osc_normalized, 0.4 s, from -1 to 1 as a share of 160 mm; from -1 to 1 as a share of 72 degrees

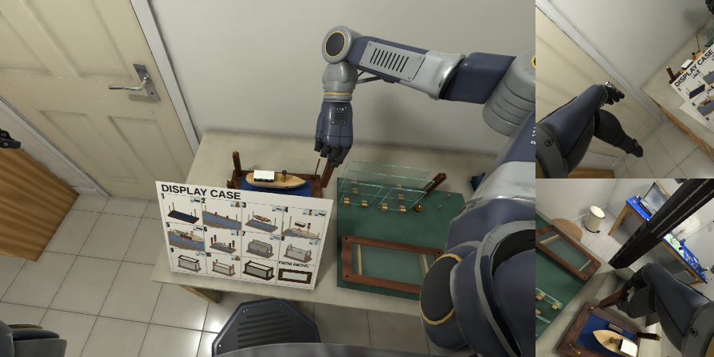R 432 -220 1086, -2 0 -100, -98 22 2, 5, tips 15 34 124, 15 62 125, 6 45 63, -10 43 56, -22 42 51. L 381 407 1231, 18 -11 -98, -85 49 -21, 96, tips 15 12 123, 21 -106 124, 4 -106 125, -13 -107 122, -28 -104 102. Base. Head -9 56. Camera 103 -9 1538, 54 -8 -83, -15 -99 0

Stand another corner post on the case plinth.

[-0.016, 0.006, -0.043, 0.000, 0.000, 0.000, 1.00, 0.000, 0.000, 0.000, 0.000, 0.000, 0.000, 0.000, 0.000, 0.000, 0.000, 0.000, 0.000, 0.000, 0.000, 0.000, 0.000, 0.000, 0.000, 0.000, 0.000, 0.000, -1.00, 0.000, 0.000, 0.000, 0.000, 0.000, 0.000, 0.000, 0.000, 0.000, 0.000, 0.000, 0.000, 0.000, 0.000, 0.000, 0.000, 0.000, 0.000, 0.000, 0.000]
